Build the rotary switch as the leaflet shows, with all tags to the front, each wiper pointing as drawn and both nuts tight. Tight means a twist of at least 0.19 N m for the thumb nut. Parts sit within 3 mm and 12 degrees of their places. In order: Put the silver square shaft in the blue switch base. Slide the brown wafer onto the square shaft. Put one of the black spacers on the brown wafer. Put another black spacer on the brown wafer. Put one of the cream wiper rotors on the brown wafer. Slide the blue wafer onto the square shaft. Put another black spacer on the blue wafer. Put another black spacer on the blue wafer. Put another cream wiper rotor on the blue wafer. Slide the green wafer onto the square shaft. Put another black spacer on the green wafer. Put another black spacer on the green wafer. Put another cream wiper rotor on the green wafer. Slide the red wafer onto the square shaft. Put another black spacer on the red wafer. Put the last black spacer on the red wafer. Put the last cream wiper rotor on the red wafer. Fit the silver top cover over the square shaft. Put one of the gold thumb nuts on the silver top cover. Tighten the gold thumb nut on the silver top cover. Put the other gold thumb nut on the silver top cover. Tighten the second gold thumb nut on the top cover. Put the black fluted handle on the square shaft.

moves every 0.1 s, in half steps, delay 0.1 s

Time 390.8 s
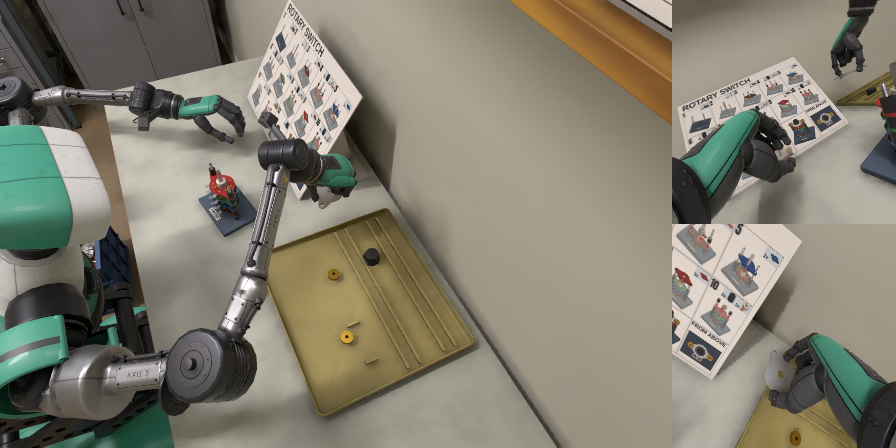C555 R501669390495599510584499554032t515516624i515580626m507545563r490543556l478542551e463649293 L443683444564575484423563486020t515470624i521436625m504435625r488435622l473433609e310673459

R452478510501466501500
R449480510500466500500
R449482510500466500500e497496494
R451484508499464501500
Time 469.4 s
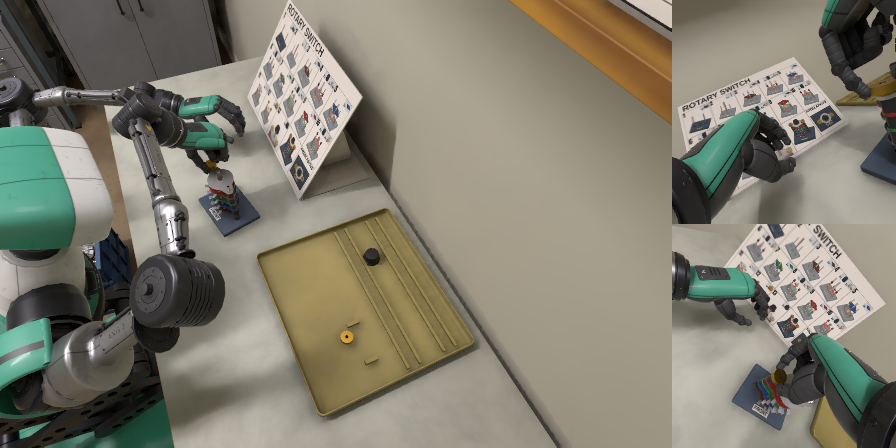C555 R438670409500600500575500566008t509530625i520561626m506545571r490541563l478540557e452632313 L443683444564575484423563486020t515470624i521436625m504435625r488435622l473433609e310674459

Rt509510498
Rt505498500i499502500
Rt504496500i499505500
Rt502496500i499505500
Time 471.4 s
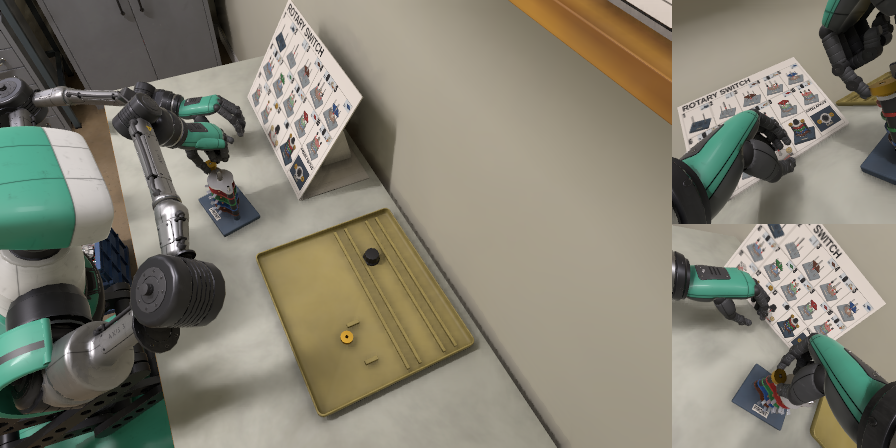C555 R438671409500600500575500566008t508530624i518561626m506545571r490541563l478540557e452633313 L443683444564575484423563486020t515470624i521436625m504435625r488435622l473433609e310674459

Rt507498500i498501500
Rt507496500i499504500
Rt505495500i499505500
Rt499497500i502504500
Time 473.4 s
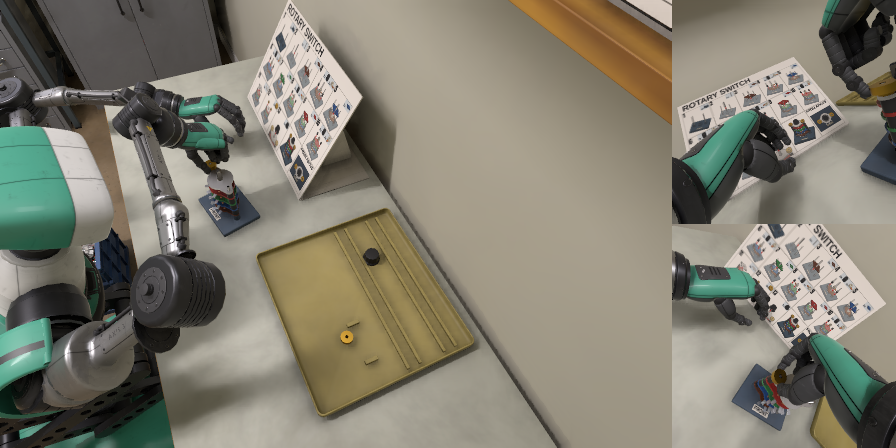C555 R438671409500600500575500566008t507531624i517561626m506545571r490541563l478540557e452633313 L443683444564575484423563486020t515470624i521436625m504435625r488435622l473433609e310674459

Rt508505499i499495498
Rt508498500i499502500
Rt508494500i498506500
hold
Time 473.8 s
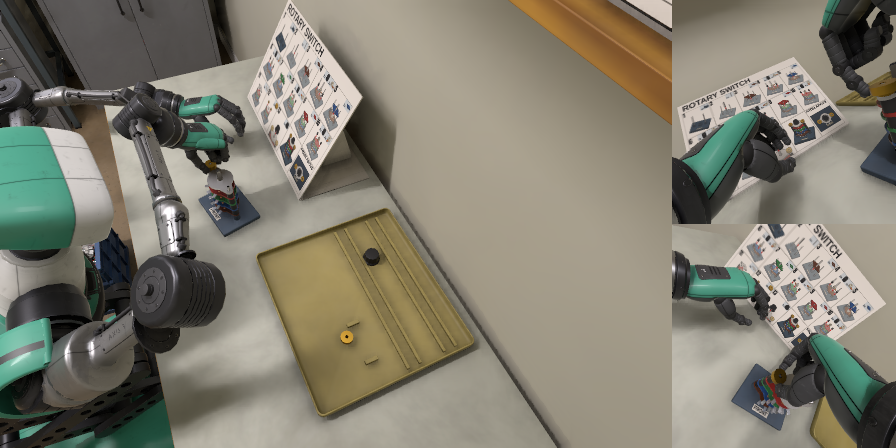C555 R438670409500600500575500566011t511528625i516563626m506545571r490541563l478540557e452633313 L443683444564575484423563486020t515470624i521436625m504435625r488435622l473433609e310674459

Rt502497500
Ri500501500
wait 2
Rt500501500i500501500m500500502r500499501l500500501
Rm500499504r500499503l501499503
hold
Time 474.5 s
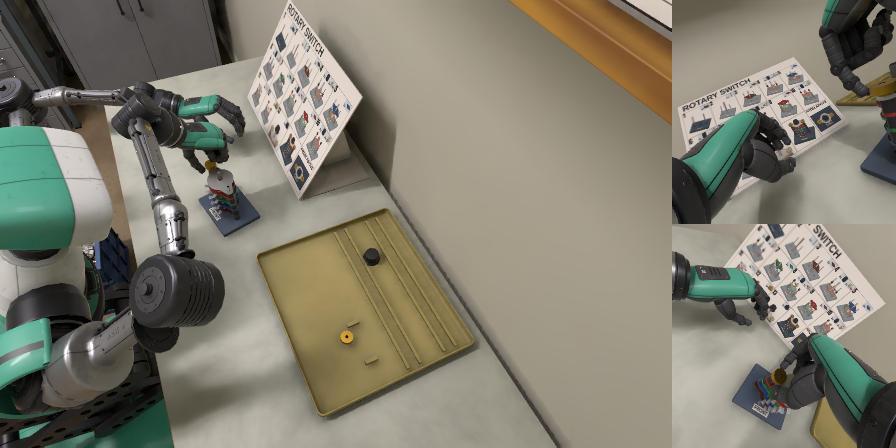C555 R438670409500600500575500566017t515524625i515567626m506545572r490541563l478540557e451632313 L443683444564575484423563486020t515470624i521436625m504435625r488435622l473433609e310674459

Rt500501500i500501500m500500501 Lt504499500i500495501m500499501
Rm500500501r500500501 Lt527487497i502474501m500486504r500495501l500499500
Lt546468485i504445491m499462504r498473503l496489500
Lt547451469i504438480m500435493r496443493l491469494
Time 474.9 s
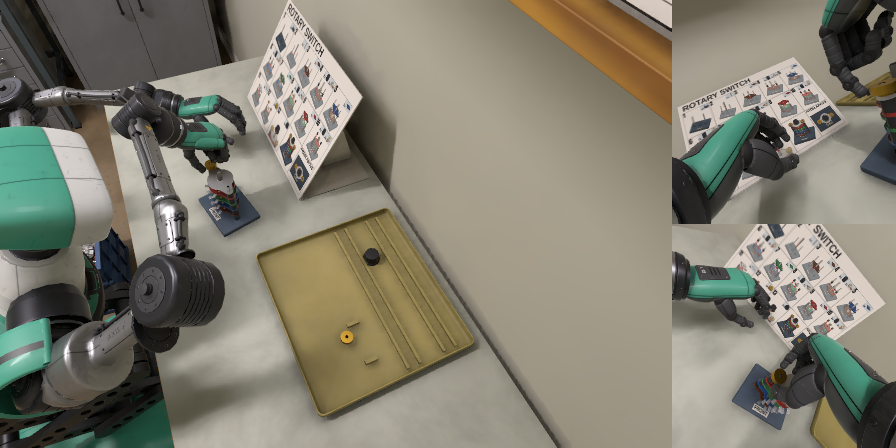C555 R438670409500600500575500566017t515525625i515569626m506544574r490540566l479539559e451632313 L443683444564575484423563486026t530465624i522421627m504428628r487432622l473432609e310674459

Lt523443457i504447472m500428475r495432479l489455484
Lt498453462i502471478m501450474r497452478l491462482
Lt491473477l496477485
Lt493492494i499500500m501495495
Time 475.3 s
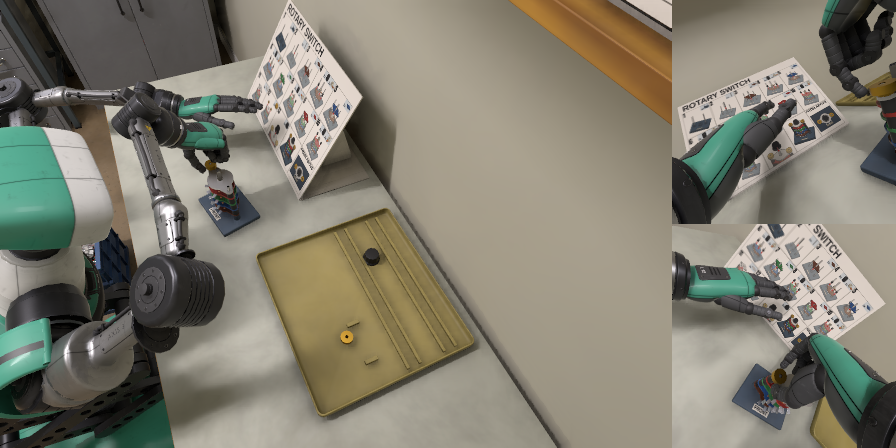C555 R438670409500600500575500566016t515525625i515569626m506544575r490540566l479539560e451632313 L443683444564575484424563486033t565403578i526359600m504351607r483362605l461386594e310674459

Lt498507506i493523519m500522515r501508506l500498498
Lt493521513i491555530m499570519r502547518l502517510
Lt482534512i492581523m501600487r506588498l510559509
Lt470543502i497572508m502582458r507587461l516576481
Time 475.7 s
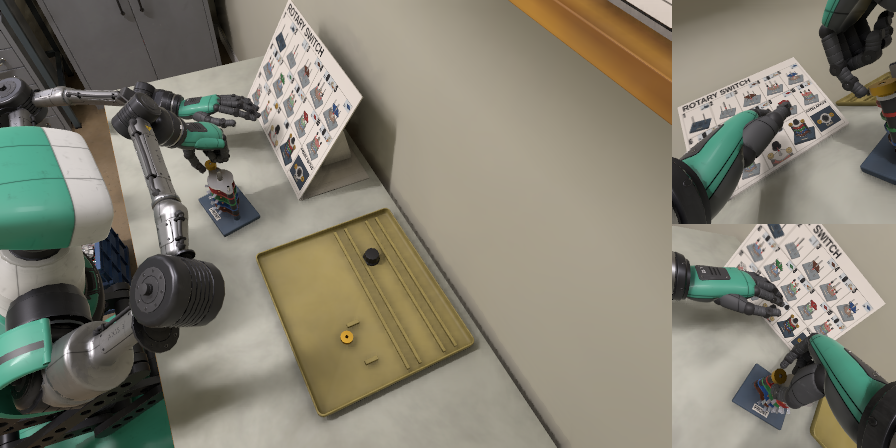C555 R438670409500600500575500566016t515525625i515569626m506544575r490540566l479539560e451632313 L443683444564575484423563486003t556411586i518392623m503395625r484388618l462391597e310674459

Lt470537494m503540455r505552446l513558461
Lt480524493r502514462l509523461
Lt489511495m500502493l504503482
Lm500500495l501500494
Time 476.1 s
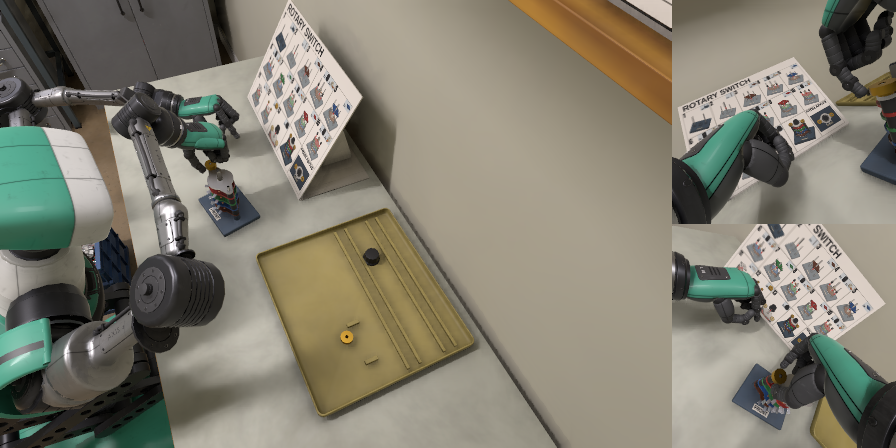C555 R438670409500600500575500566016t515525625i515569626m506544575r490540566l479539560e451632313 L443683444564575484424563486000t524454583i517450625m506457578r490460567l477461562e310674459

L500500497499502501500t497502498i500502499
L498500496496504502500t499501499
L498500493493508502500t499501499
L497502486492510503500i500501500
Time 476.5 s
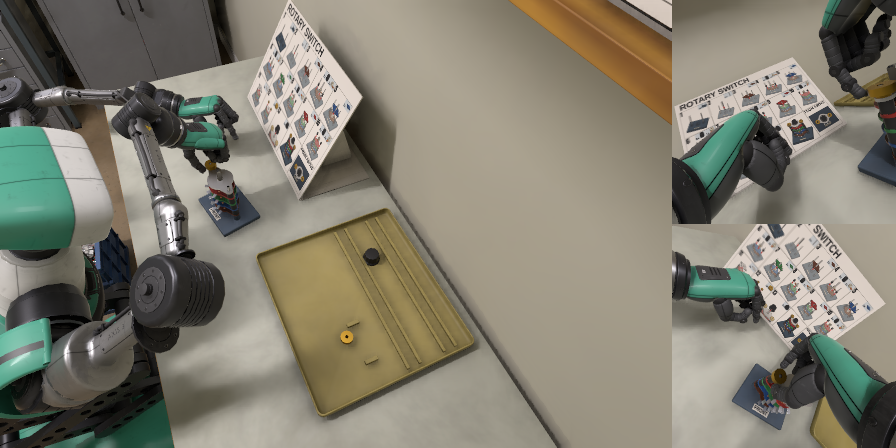C555 R438670409500600500575500566016t515525625i515569626m506544575r490540566l479539560e451632313 L443683444563575482423562486000t522456581i517452624m506457574r490460567l478461560e310674459

L497506480487514505500i500500501
L497510477486518506500
L498512476483518506500
L501510473483518506500
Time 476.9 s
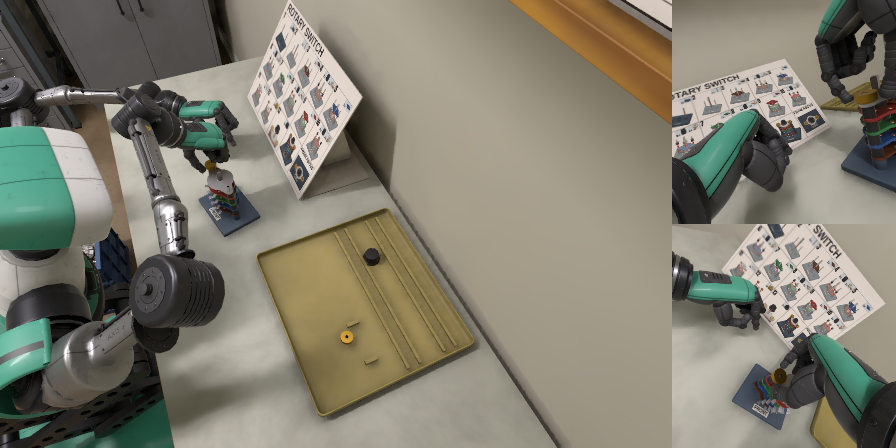C555 R438670409500600500575500566016t515525625i515569626m506544575r490540566l479539560e451632313 L442685439558575468419558489000t521456580i517453624m506457574r490460567l478461560e311674459

L501508470483518506500
L501508467486518506500
L498510468486516506500
L496514466487514505500
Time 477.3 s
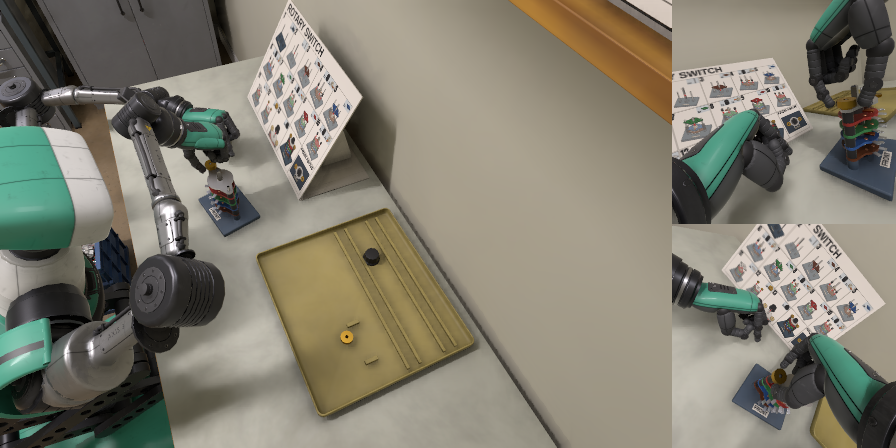C555 R438670409500600500575500566016t515525625i515569626m506544575r490540566l479539560e451632313 L442687433550573453416553493000t521456580i517453624m506457574r490460567l478461560e314675461

L498516465487512505500
L502516460489512503500
L503514462490512504500
L502514466490512504500
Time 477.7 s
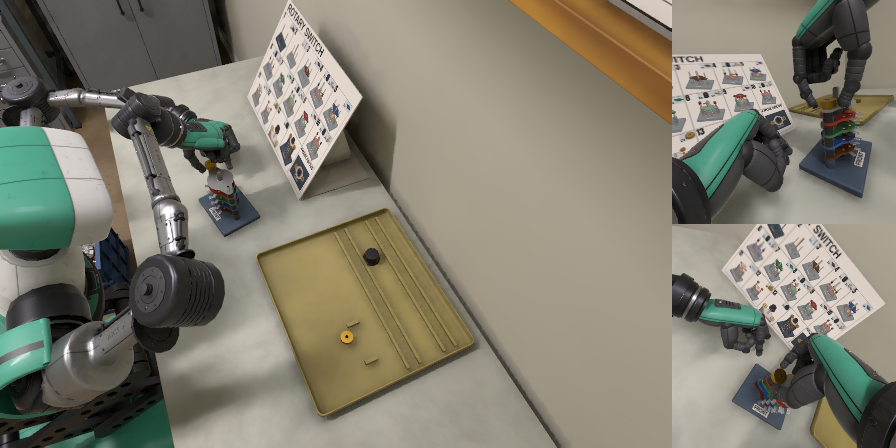C555 R438670409500600500575500566016t515525625i515569626m506544575r490540566l479539560e451632313 L441690425543570443414551497000t521456580i517453624m506457574r490460567l478461560e316675462

L501512473492508503500
L501510479496506502500
L501508487497504500500
L501508496
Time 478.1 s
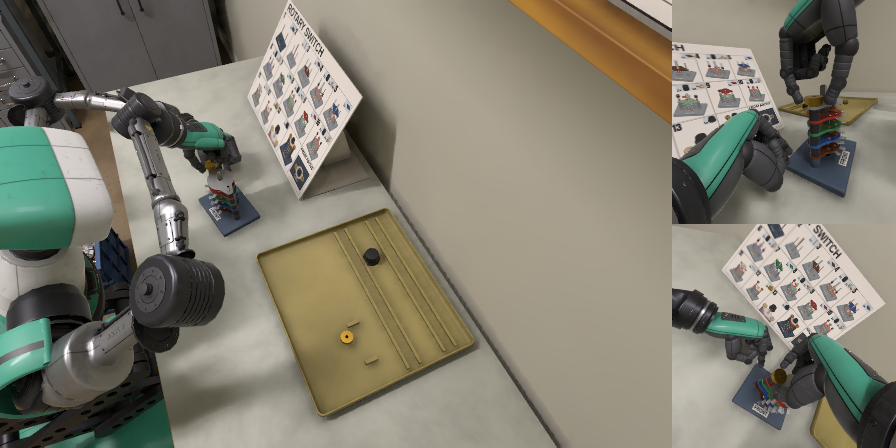C555 R438670409500600500575500566016t515525625i515569626m506544575r490540566l479539560e451632313 L442692419538568437413549500000t521456580i517453624m506457574r490460567l478461560e319676463

L500508500
L500506500
L500504500
hold
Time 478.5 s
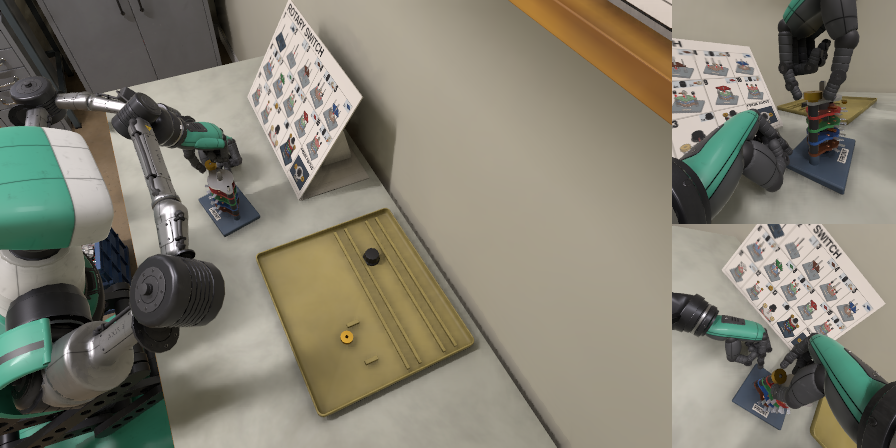C555 R438670409500600500575500566016t515525625i515569626m506544575r490540566l479539560e451632313 L442694419538567437413549499000t521456580i517453624m506457574r490460567l478461560e320676463

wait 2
L500500497
L501500493
L501502490
L501502490
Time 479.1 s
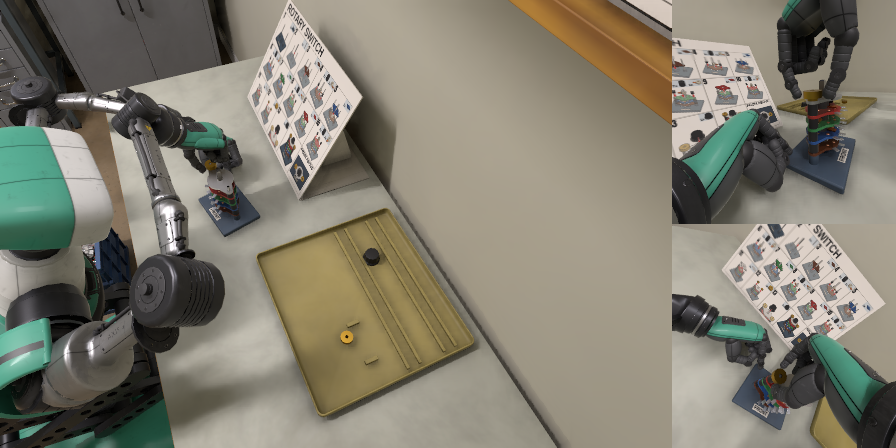C555 R438670409500600500575500566016t515525625i515569626m506544575r490540566l479539560e451632313 L442694418538567437413549499000t521456580i517453624m506457574r490460567l478461560e320676463

L501504493
L500506497
L500506500
L500504500
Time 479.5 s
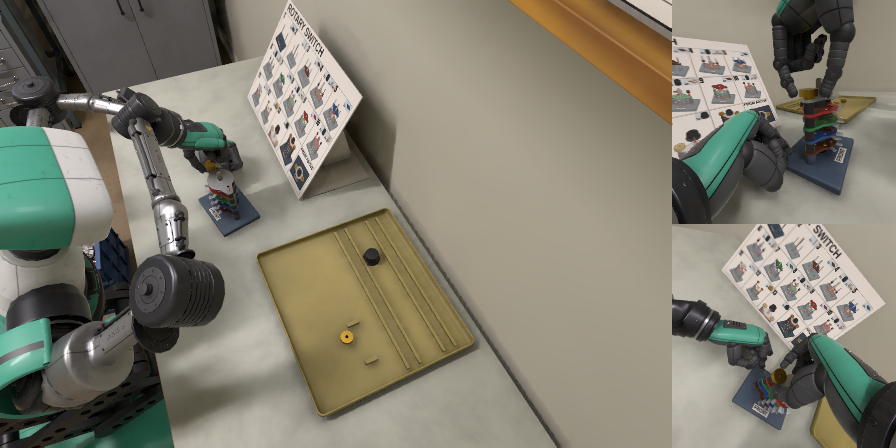C555 R438670409500600500575500566016t515525625i515569626m506544575r490540566l479539560e451632313 L442695417538567437413549499000t521456580i517453624m506457574r490460567l478461560e321676464

L499504499
hold
L497502500
L499504499
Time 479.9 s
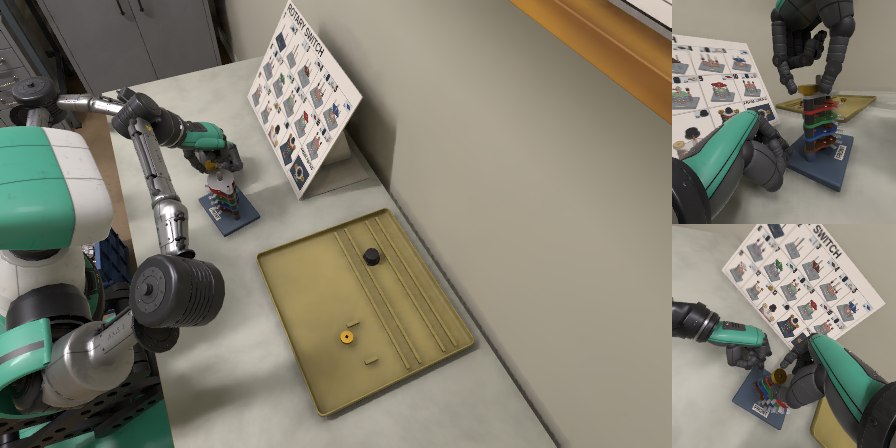C555 R438670409500600500575500566016t515525625i515569626m506544575r490540566l479539560e451632313 L442696417538567437413549499000t521456580i517453624m506457574r490460567l478461560e321676464

L499504499
L500504500
L500500500
hold
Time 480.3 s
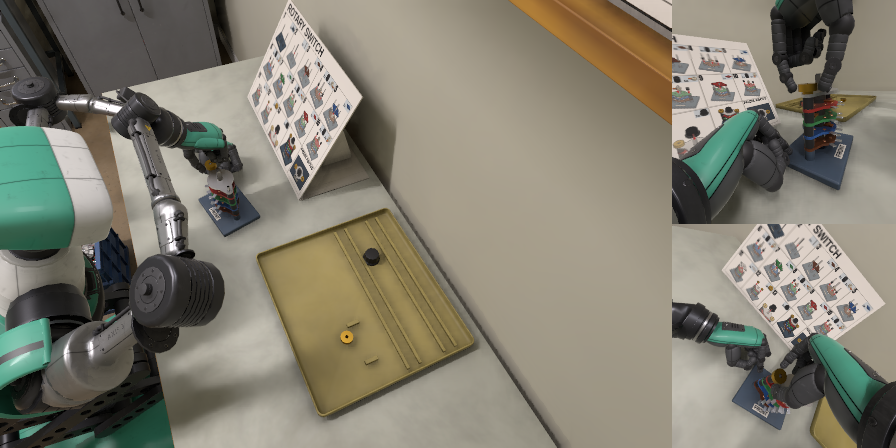C555 R438670409500600500575500566016t515525625i515569626m506544575r490540566l479539560e451632313 L442697417538567437413549499000t521456580i517453624m506457574r490460567l478461560e320676464

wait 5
Li499498500
L499502499
L501504499
Li499497501
L500504497
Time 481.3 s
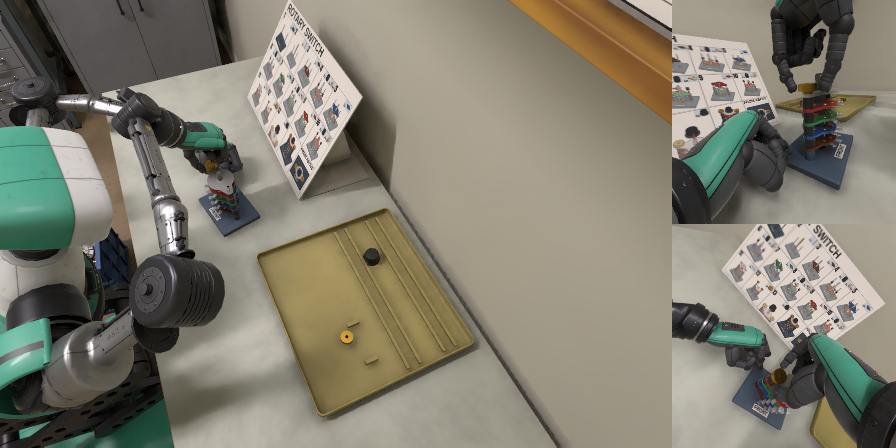C555 R438670409500600500575500566016t515525625i515569626m506544575r490540566l479539560e451632313 L442697417538567437413549499000t521456580i517453624m506457574r490460567l478461560e320676464

hold
hold
hold
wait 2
Li499500500
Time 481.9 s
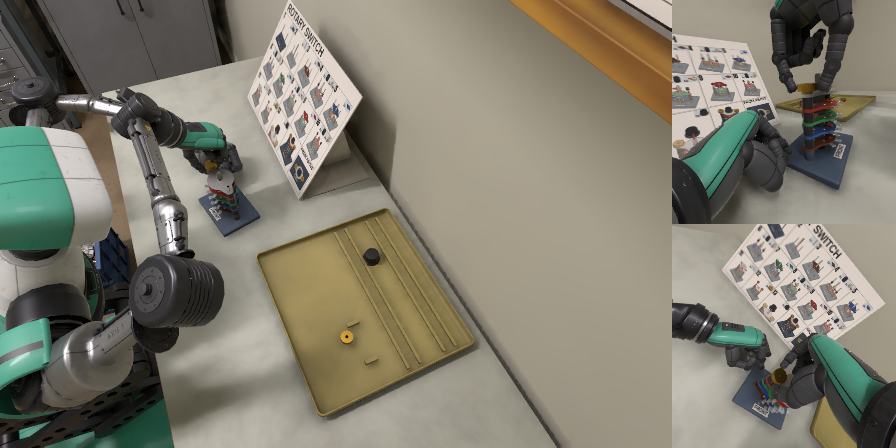C555 R438670409500600500575500566016t515525625i515569626m506544575r490540566l479539560e451632313 L442697417539567437413549499000t521456580i517451625m506457574r490460567l478461560e320676464

L501506499
R500502500
L501508499i500501500
hold
R503502500
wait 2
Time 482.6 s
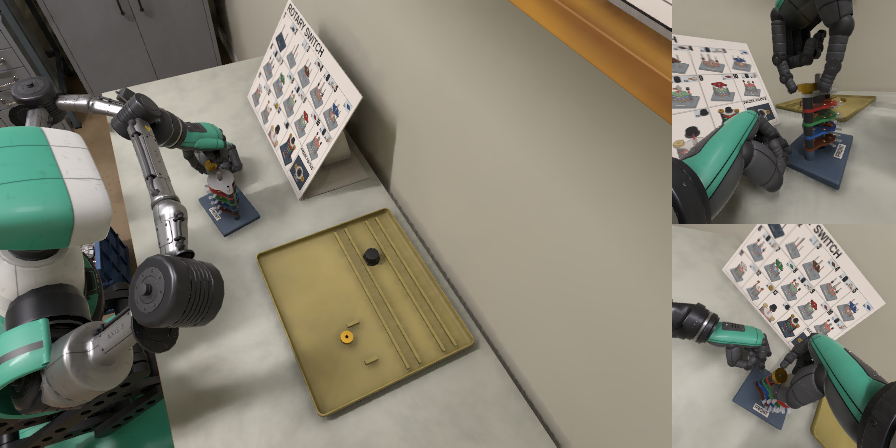C555 R437671409500600500575500566016t515525625i515569626m506544575r490540566l479539560e452633313 L442697417539567437413549499000t521456580i517451625m506457574r490460567l478461560e320676464

Li500502499
hold
hold
hold
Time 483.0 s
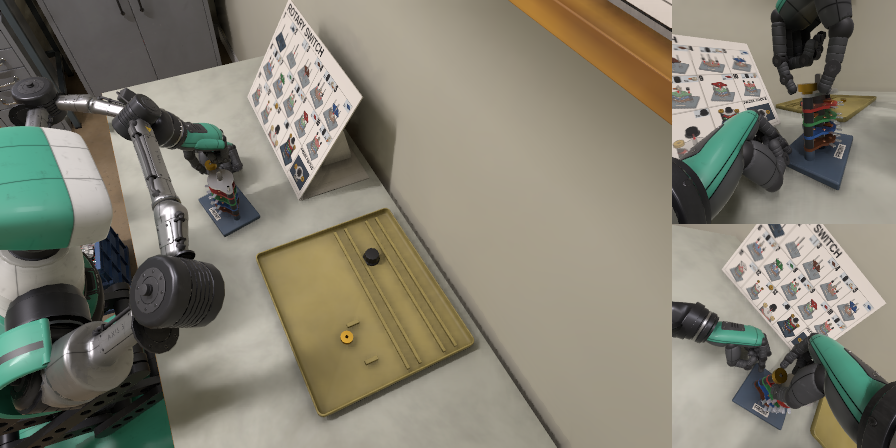C555 R438671409500600500575500566016t515525625i515569626m506544575r490540566l479539560e452633313 L442697417539567437413549499000t521456580i517450625m506457574r490460567l478461560e320676464

Li500499500
R501500501
hold
Li500505499
hold
Rt500504500i500496500 L503508497
Rt500506500i500494500 Li501505498
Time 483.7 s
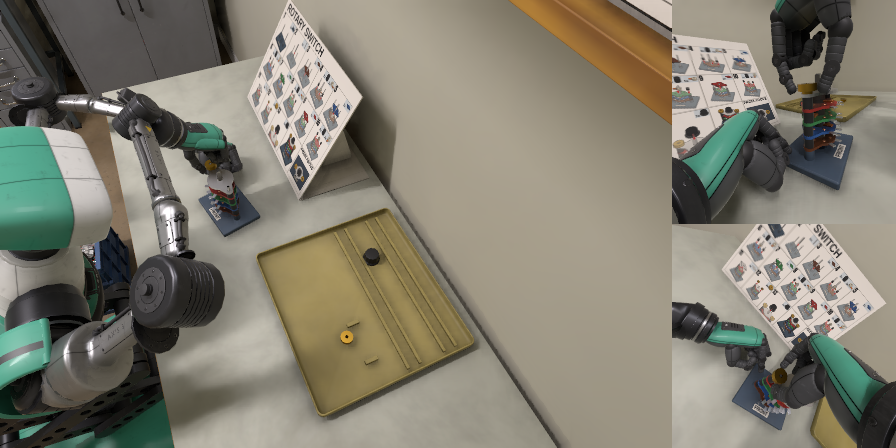C555 R438671409500600500575500566016t515525625i515569626m506544575r490540566l479539560e452633313 L442697417539567437413549499000t521456580i517451625m506457574r490460567l478461560e320676464

Ri500493500
Rt500500499i501493500
Rt500507498i501493498m500500499 Li500503499
Rt501520494i503481493m500500497r500500498l500500498
Rt503532488i505471486r500500497
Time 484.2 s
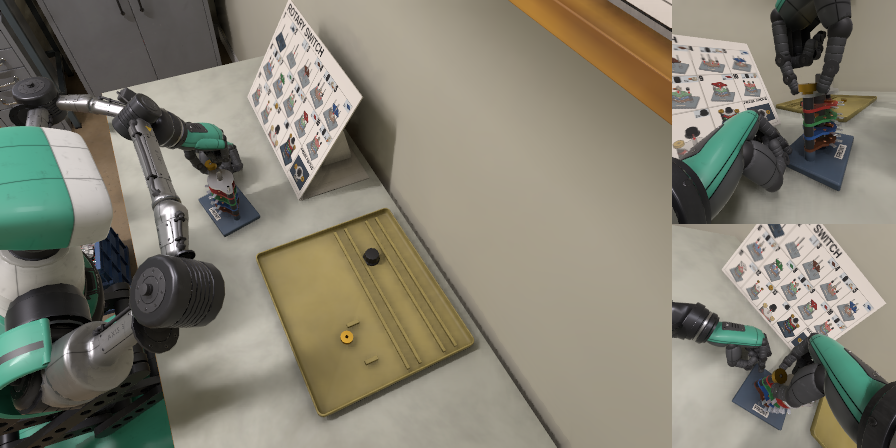C555 R438671409500600500575500566012t515527625i516563626m506544575r490540566l479539560e452633313 L442697417539567437413549499000t521456580i517452625m506457574r490460567l478461560e321676464

Rt504536485i506468484m500500497l501500497 Li501505498
Rm500500497r500500497
Rm500500497r500500497l501500498
Rm500500497l500500498 Li501506498
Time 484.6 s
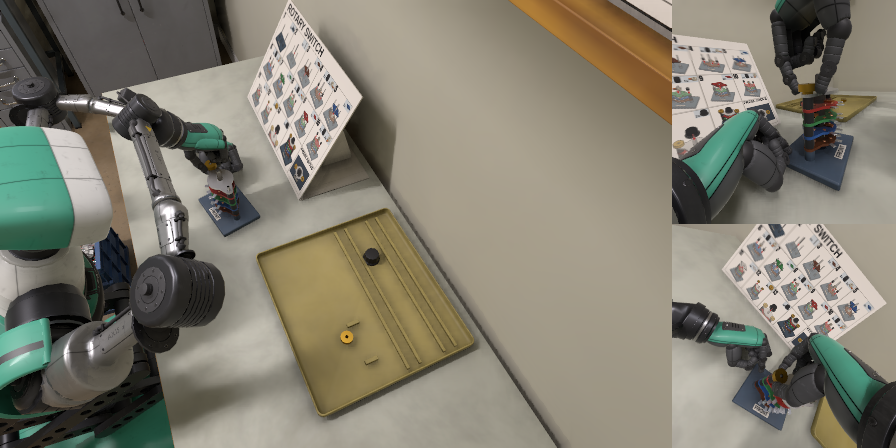C555 R438671409500600500575500566009t515529624i516561625m506544571r490540563l479539557e452633313 L442697417539567437413549499000t521456580i517452625m506457574r490460567l478461560e321676464

Rm500500497r500500497l500500498
hold
Rm500500497r500501497l500500498 L500508497i500505498
hold
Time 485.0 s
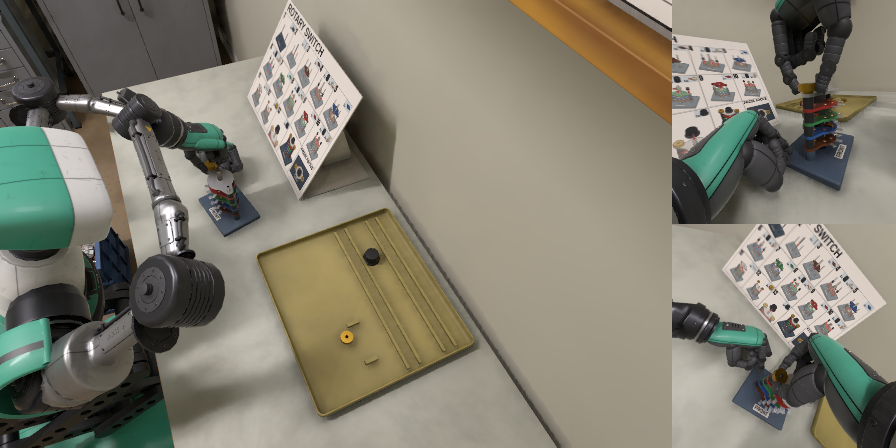C555 R438671409500600500575500566009t515529624i516561625m507544566r490541559l479539554e452633313 L442697417539567437413549499000t521456580i517453624m506457574r490460567l478461560e321676464

Rm500500497r500501498l500501498 Li500504498
Li500503499
hold
R503498500500504500500m500501498r500501499l500501499
R501498499500508500500
R501498499500510500500
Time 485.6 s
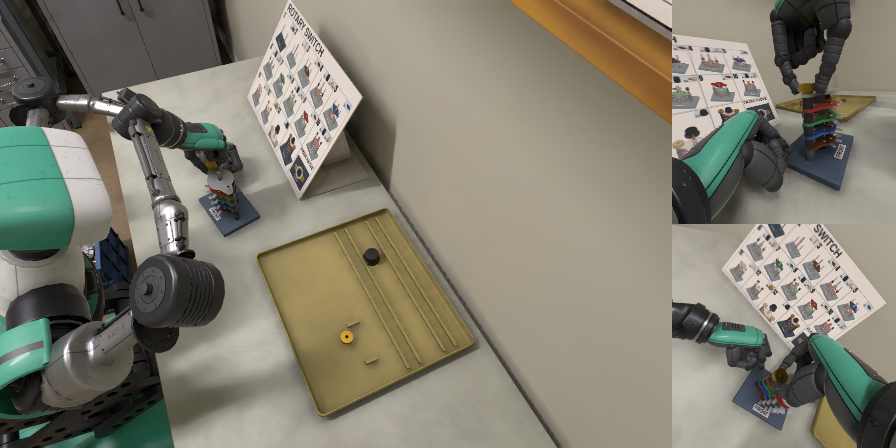C555 R438671409500600500576500565009t515529624i516561625m507544564r490541557l479541552e452633313 L442697417539567437413549499000t521456580i517452625m506457574r490460567l478461560e321676464

R503500500500510500500r499501499l500501499
R501500499500510500500
R501500499500510500500
R503500500500510500500
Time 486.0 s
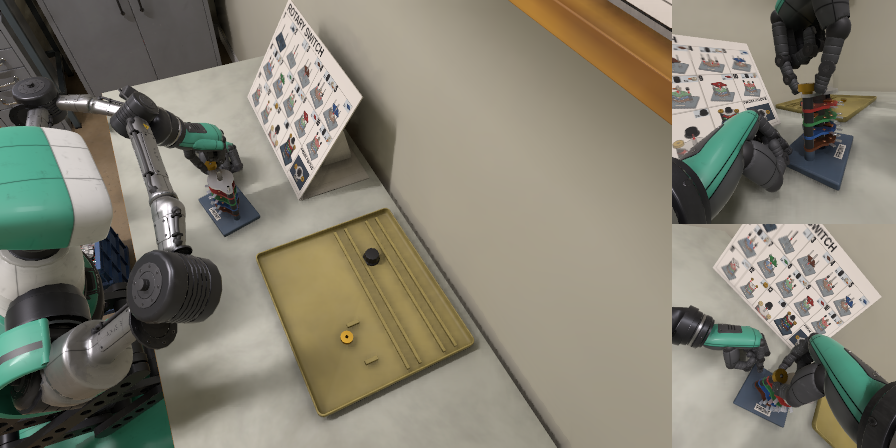C555 R438671409500600500580500560009t515529624i516562625m507545562r490542556l478542551e451632315 L442697417539567437413549499000t521456580i517452625m506457574r490460567l478461560e321676464

R503498500500510500500
R503498497500510500500
R503500497500510500500t507534486 Li500504498
R501500499500510500500
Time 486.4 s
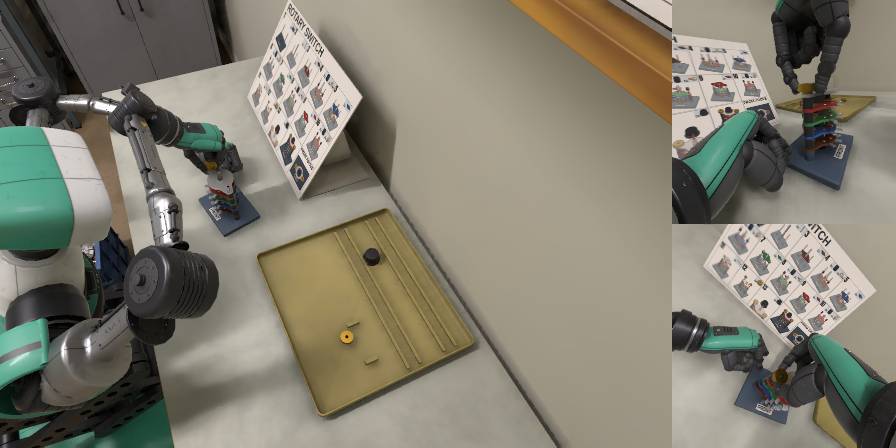C555 R438671409500600500584500555009t514529624i516561625m507545562r490543556l478542551e450631316 L442697417539567437413549499000t521456580i517452625m506457574r490460567l478461560e321676464

R501498499500510500500
R501498499499510499500 Li500504499
R501498499497512500500
R501500499499512501500
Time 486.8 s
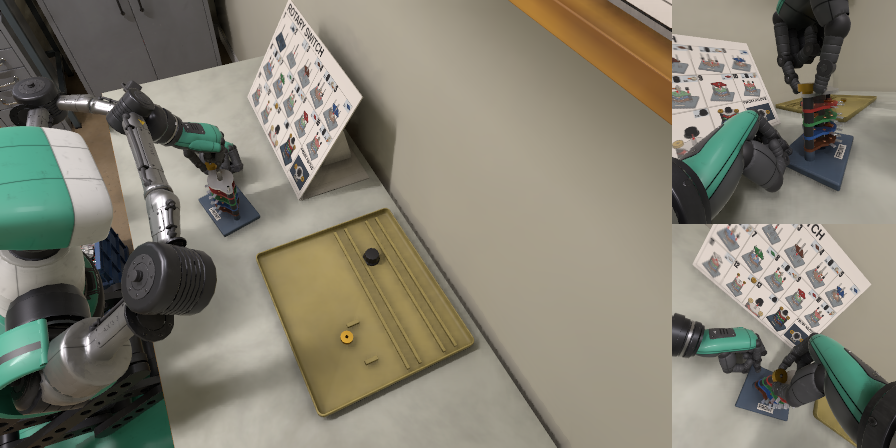C555 R438671409500600500587500549010t515529624i516561625m507545562r490543556l478542551e448630317 L442697417539567437413549499000t521456580i517453624m506457574r490460567l478461560e321676464

R501500499500510500500 Li500504499
R501500499500510500500
R503500500500510500500
R503500500500510500500 Li500503499
